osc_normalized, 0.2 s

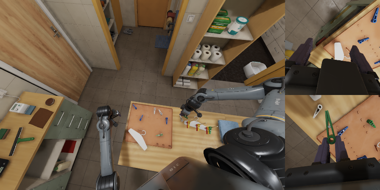R 202 -424 222, -7 10 -99, -44 89 12, 18. L 453 96 267, 0 0 -100, 0 -100 0, 94. Base. Camera 211 -30 1042, 35 -21 -91, -51 -86 0

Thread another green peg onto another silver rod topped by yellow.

[-0.191, -0.195, -0.019, -0.006, 0.099, -0.445, 0.82, 0.000, 0.000, 0.000, 0.000, 0.000, 0.000, -1.00, 0.000, 0.000, 0.000]
